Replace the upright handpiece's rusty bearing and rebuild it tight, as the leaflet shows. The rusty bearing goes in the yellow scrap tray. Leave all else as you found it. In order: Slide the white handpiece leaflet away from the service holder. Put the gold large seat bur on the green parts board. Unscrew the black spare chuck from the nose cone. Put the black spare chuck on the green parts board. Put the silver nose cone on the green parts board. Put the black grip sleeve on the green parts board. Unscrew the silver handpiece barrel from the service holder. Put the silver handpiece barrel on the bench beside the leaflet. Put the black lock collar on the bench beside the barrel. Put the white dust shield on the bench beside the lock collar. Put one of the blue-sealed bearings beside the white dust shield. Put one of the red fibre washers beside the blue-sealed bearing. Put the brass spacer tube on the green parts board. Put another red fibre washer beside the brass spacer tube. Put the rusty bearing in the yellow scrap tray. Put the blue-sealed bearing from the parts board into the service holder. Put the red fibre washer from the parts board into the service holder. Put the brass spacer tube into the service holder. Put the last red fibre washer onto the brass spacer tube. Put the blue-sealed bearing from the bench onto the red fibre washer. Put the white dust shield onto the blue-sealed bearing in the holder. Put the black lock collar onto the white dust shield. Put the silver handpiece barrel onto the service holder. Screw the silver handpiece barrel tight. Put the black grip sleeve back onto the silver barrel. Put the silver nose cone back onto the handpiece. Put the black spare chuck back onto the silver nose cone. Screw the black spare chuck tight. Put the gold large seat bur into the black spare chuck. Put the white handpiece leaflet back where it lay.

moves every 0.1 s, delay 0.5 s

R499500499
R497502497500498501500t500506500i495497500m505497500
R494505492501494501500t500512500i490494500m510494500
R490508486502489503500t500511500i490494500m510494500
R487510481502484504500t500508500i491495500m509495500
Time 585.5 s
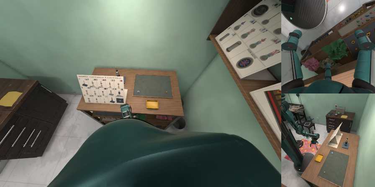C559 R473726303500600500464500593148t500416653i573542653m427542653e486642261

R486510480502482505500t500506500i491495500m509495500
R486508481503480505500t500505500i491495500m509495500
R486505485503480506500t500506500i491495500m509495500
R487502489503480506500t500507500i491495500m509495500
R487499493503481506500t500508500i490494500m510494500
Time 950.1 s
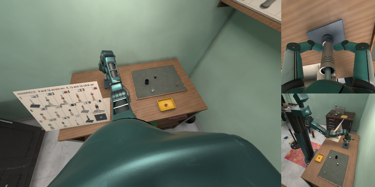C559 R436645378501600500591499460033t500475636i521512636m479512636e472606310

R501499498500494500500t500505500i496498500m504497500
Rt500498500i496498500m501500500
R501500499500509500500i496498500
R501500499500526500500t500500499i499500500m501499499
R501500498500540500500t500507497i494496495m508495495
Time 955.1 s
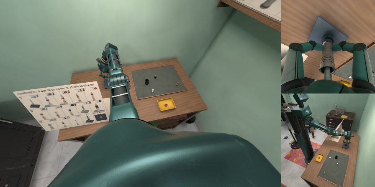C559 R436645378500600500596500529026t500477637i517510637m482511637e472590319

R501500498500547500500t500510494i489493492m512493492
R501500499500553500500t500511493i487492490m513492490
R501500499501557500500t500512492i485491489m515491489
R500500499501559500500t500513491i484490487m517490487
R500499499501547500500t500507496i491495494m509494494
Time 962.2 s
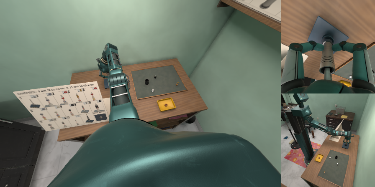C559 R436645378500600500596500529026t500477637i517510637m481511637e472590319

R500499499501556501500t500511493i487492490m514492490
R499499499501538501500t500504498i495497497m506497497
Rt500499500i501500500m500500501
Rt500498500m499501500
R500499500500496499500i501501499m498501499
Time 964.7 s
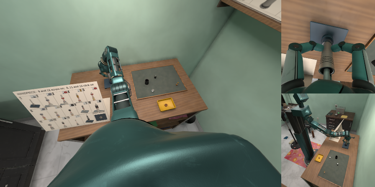C559 R436646378500600499597499474022t500479636i515509636m483510636e472605311

R500500500500498500500t500498499i501501499m498501499
R500500500500483500500t500498499i502501499m498501499
R500500499500462500500t500497500i502501500m498501500
R500500499500447500500t500499500i502501500m498501500
R501500499500443500500
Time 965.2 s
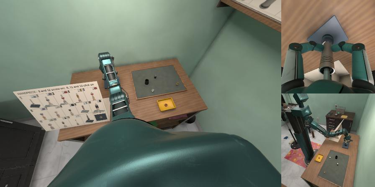C559 R436646378500600500559500419024t500478636i516509636m482510636e469611306

R501499499500446500500i503502500
R500499499499452501500
R500499499499459501500t500504501i497498501m502499501
R500499498500474501500t500505501m504498501
R501499498500489500500
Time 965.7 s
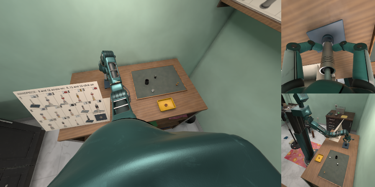C559 R436646378501600500592500461030t500475636i518511636m479512636e472605311

Rt500498500i495497500m505497500
R501500499500500500500t500500499i499499499m501499499
R501500498t500506496i492495494m508496494
Rt500512493i486492489m514492489
Rt500515491i482490486m518490486
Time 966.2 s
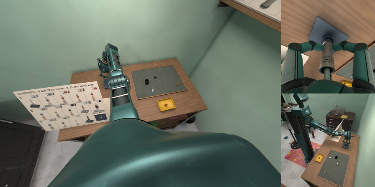C559 R436646378500600500596500528026t500479637i517510637m481511637e472590319

R501499499500504500500m517490487
R501499499500519500500
R501499498501535500500
R501499498501547500500i483490486
R501499499500554500500
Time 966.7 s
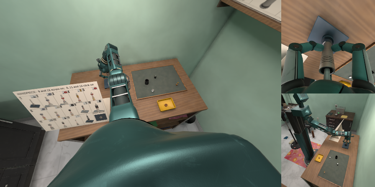C559 R436646378500600500596500529022t500479636i516509636m483510636e472590319

R500499499500557500500
R500499499501558500500
R500499500501546501500t500507496i491494494m509494494
R500499500501523501500t500499500i499500500m501500500
Ri501500500m499500500
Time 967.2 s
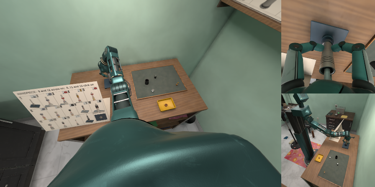C559 R436646378500600500597500478022t500479636i515509636m483510636e472605311

Rt500498500i501501500m499501500
R500500499499487499500t500498499i502501499m499501499
R500500499499465499500t500497500i502501500m499501499
R501500499499449500500t500498500i503502499m498501499
R501501499500443500500i502501500
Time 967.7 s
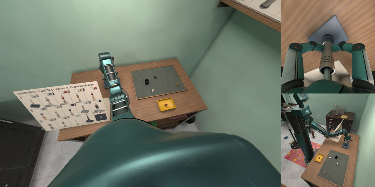C559 R436646378499600501558501419024t500478636i516509637m482510637e469612306

R501500499500445501500i503502500
R500500498499451501500
R500499498499457501500t500503500i498499500m501499500
R500499498500471501500t500505501i496498500m504498501
R500499499500487501500t500505500i496498500
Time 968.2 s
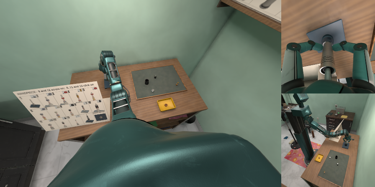C559 R436646378501600500590499457031t500475636i519511636m479512636e472605311

R501500498500497500500t500499500i496498500m504498500
R502499499500501500500i496498500m500500499
R502500498500515500500i498499500m500500499
R501500498500533500500t500506497i494497496m507496496
R500500497500545500500t500511494i490494492m513493492
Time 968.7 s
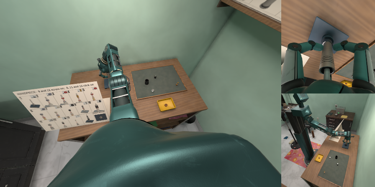C559 R436646378500600500596500528027t500478637i518511636m481511636e472590319

R500500498500552500500t500513492i486492488m516491489
R500499498500556500500t500513492i485491488m516490488
R500499499501558500500t500514491i484490487m517490487
R499499500501550500500t500509495i490494493m511494493
R499499500501529500500t500501499i498499499m502499499
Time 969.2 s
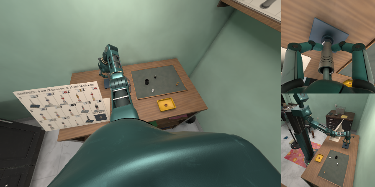C559 R436646378500600500600500499023t500478636i515509636m483510636e472601314

Rt500499500i501500500m499500500
R500499500500500500500t500498500i501501500m499501500
R500499500500490500500t500498500i502501500m499501500
R500500499500469499500t500497499i502501499m498501499
R500500499500452499500t500499500i502501499
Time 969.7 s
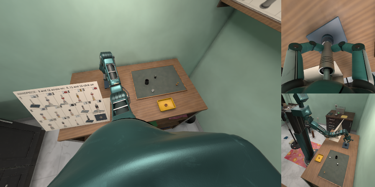C559 R436646378500600500561500420022t500479636i515509636m483510636e469611306

R501500499499444500500
R501500500499444501500i503502500m499501500
R500499499500449501500i503502501m499501501
R500499498500454501500t500502500i500500501m500500501
R500499498500468501500t500505501i496498501m503498501
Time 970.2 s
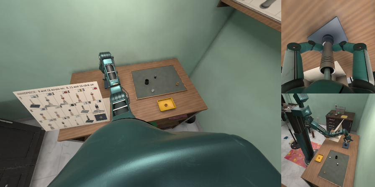C559 R436646378501600500578500437029t500475636i518510636m480512636e471609308

R501499498500485500500t500505500m504498500
R501500498500496500500t500499500i496497500m504498500
Ri495497500m502499500
R502500499500512500500t500503498i495497497m504497497
R501500499500529500500t500510495i490494492m511494493
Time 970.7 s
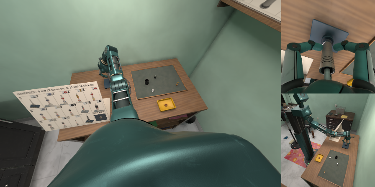C559 R436646378500600500598500522031t500477636i520512636m479512636e472592318

R500500498500543500500t500512494i488493490m513492491
R500499498500551500500t500511494i488493491m513492491
R500499498500556500500t500512493i486492489m515491489
R500499499500558500500t500513492i485491488m516491488
R500499499501553501500t500510494i488493491m513493491
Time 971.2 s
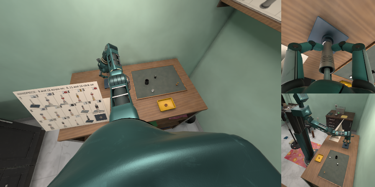C559 R436646378500600500598500518024t500478636i515509637m482510636e472596316

R500499500501532500500t500503499i496498498m504498498
R500499500501511500500t500499500i501500500m499500500
Rt500498500i501501500
Rt500498500i502501500m499501500
Rt500497499m499501499
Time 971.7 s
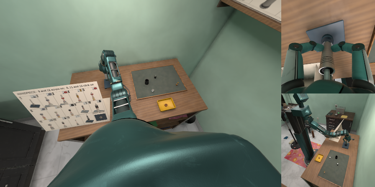C559 R436646378500600499573499432022t500479636i515509636m483510636e470611306

Rt500498500i502501500m498501499
hold
R500500499500495500500
R501500498500475500500i503502500
R501500498500455500500
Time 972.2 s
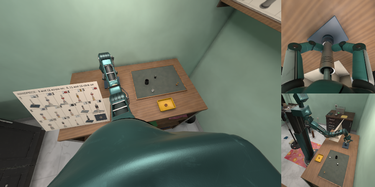C559 R436646378500600501559501419027t500477636i517510636m480511637e469611305

R501500499500445500500
R500500500500445500500m500500501
R500500500499449500500
R500499499499453500500
R500498498500464501500t500505500i496497500m504497500
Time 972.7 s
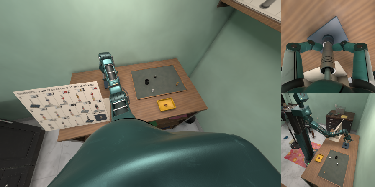C559 R436646378500600500576500435032t500475636i520511636m479512636e471609308

R501499498500481501500
Rt500505500i496497500m505497500
R501499499500499500500t500499500i496497500m505497500
R501500499500509500500i499500499m501499499
R501500499500526500500t500505496i493496495m507496494
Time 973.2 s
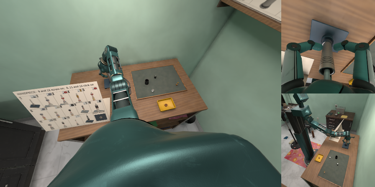C559 R436646378501600500598499519033t500475636i521512637m479512637e472592318

R501501498500540500500t500511493i487493490m514492489
R500500498501549500500t500512493i487492490m515491489
R500499498501555500500t500513493i486492490m516491489
R500499499501558500500t500514492i484491488m517490487
R500499499500556500500t500511494i487492491m514491490
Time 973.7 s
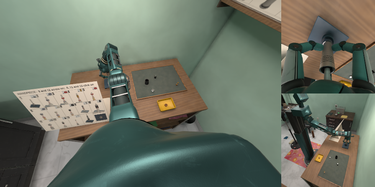C559 R436646378500600500598500520025t500477637i517510637m482510637e472595317

R499499500500538500500t500504498i495497497m506496497
Rt500499500i500500499m500500499
R500499500501502500500t500498500i501501500m499501500
R500500500501496500500t500498499i501501499m499501499
R500500499500478500500t500497499i502501499m499501499
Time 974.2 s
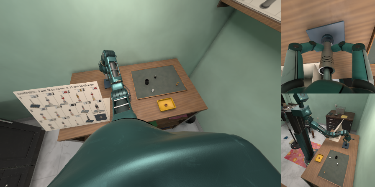C559 R436646378500600500576500435022t500479636i515509636m483510636e470610307

R500500499499458500500i502501500m498501499
R501500499499446500500t500499500i502501500
R501500500500443500500i503502500
R500500499500447501500t500500501i503502501
R500499499500452501500
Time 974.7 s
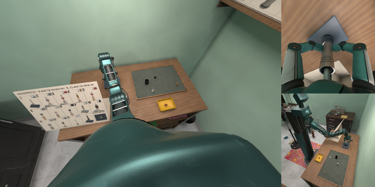C559 R436646378500600501562501421027t500477636i517510636m481511636e470611306

R500499498499462500500t500505501i497498501m503498501
R500499498500478500500t500506500
R501500498500492500500t500505500i496498500m504498500
R501500498500498500500t500499500i496497500m501500500
R502499499500506500500i496497500
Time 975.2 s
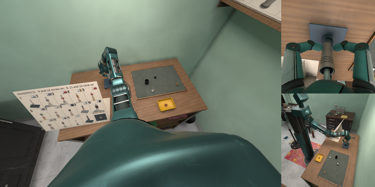C559 R436646378500600500600500501032t500475636i521512636m479512636e472597316

R502500499500523500500t500502498i498499498m503498498
R501500498500538500500t500508495i493496494m509494494
R500500498500548500500t500512493i489494491m514492491
R500499498501554500500t500513492i487492490m515491489
R500499498501558500500t500513492i486491489m516490488
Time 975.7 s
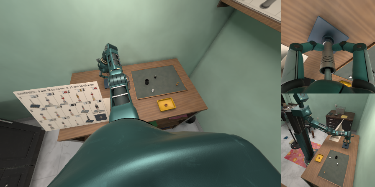C559 R436646378500600500596500528026t500478637i517510637m481511637e472591319

R500499499501558501500m516490488
R500499499501542501500t500506497i493496496m508495496
Rt500499500i500500501m501500500
Ri501501500m499500500
R500499500500498500500t500498499i502501499m499501499
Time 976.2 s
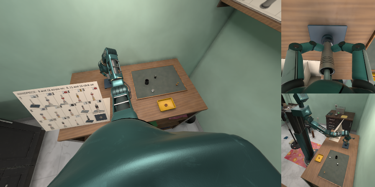C559 R436646378501600500589499455022t500479636i515509635m483510636e471608308

R500500500500483500500t500498499i502501499m499501499
R500500499499462499500t500497500i502501500m498501500
R501500499500447499500t500499501i502501500m498501500
R501500499500443500500
R501500499499447501500i502501500
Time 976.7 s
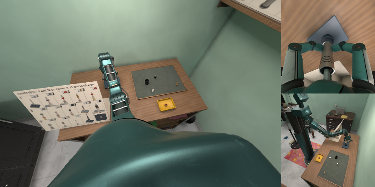C559 R436646378500600501559501419026t500478636i516509636m481511637e469611305

R500499499499452501500i502501501
R500499499500459501500t500504500i498499501m503498500
R500499498500474501500t500506500i496498501m504498500
R501499498500489500500m504498500
R502500498500497500500t500499499i495497500m504498500
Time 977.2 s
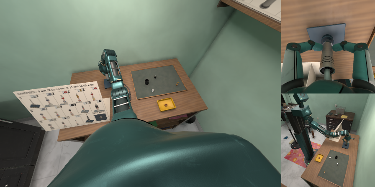C559 R436646378501600500598499481031t500475637i519511636m479512636e472601314

Rt500502497i496498497m504498497
Rt500508494i490494492m510494492
Rt500514492i484491487m516491488
R501499498500504500500t500514492
R501499498500520500500i484490487m516490488
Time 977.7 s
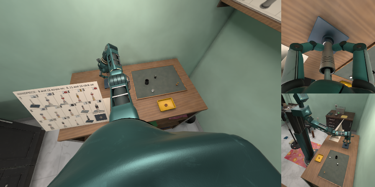C559 R436646378500600500596500529025t500479638i517510637m481511637e472590319

R501499498500536500500
R501499498501546500500
R501499498501553500500i484490487m516490488
R501499499500557500500
R500499499500558500500
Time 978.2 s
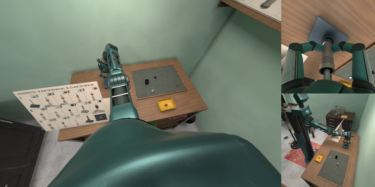C559 R436646378500600500597500525022t500479636i516509636m483510635e472593318

R500499499501546500500
R500499500501524500500
hold
R500499500500501500500
hold
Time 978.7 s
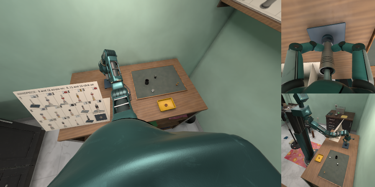C559 R436646378500600499581500441022t500479636i515509636m483510636e471610307

Ri484490487m516489487
Rt500507496i491494494m509494494
R500499500500498500500t500500499i499500500m501500500
Rt500499500i501500500m499500500
R500499500500498500500t500498500i501501500m499501500
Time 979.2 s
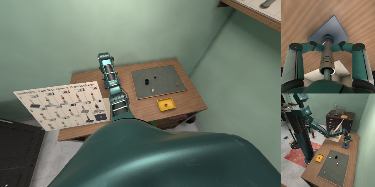C559 R436646378500600500557500418022t500480636i516509636m483510636e469612305

R500500499500486500500t500498500i502501499m499501499
R501500499500466499500t500497500i502501499m499501499
R501500499500450499500i503502499m498501499
R501500499499444500500i502501500m498501500
R500500499499445501500i503501500
R500499499500450501500i502501501
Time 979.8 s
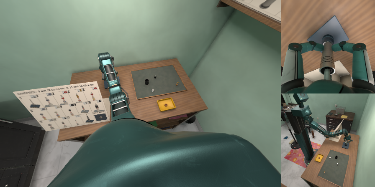C559 R436646378500600500560501420026t500478636i517510637m481511637e470611306

R500499499500456501500t500503500i499499501m501499501
R500499498500471500500t500506500i496498501m503498501
R501499498500487500500m504498500
Rt500499500i495497500m504497500
R502499499500501500500i495497500m504497500
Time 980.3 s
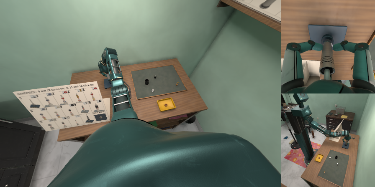C559 R436646378500600500600500494032t500475636i521512636m479512636e472598315

R502500499500516500500t500501499i497498498m502499499
R501500498500533500500t500509495i491495493m509495493
R500500498500545500500t500514492i486492488m515491488
R500500498500552500500t500515491i484491487m517490487
R500499498501556501500
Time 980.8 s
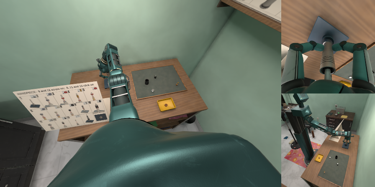C559 R436646378500600500596500529025t500478637i517510637m482511637e472590319

R500499499501558501500m516490487
R499499500501550500500m516490487
R499499500501529500500m516489487
hold
hold
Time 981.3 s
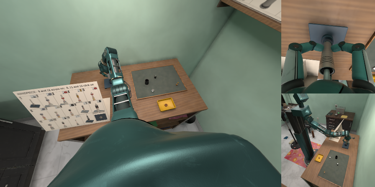C559 R436646378501600500593499462022t500479636i515509636m483510636e472607309

Rt500512492i487491489m514491489
R500499501500499500500t500505497i494496496m506496496
R500499501500498500500t500499500i500500501m500500501
R500499500500494500500i501501500m499500500
R500500500499476500500t500498500i502501500m499501500
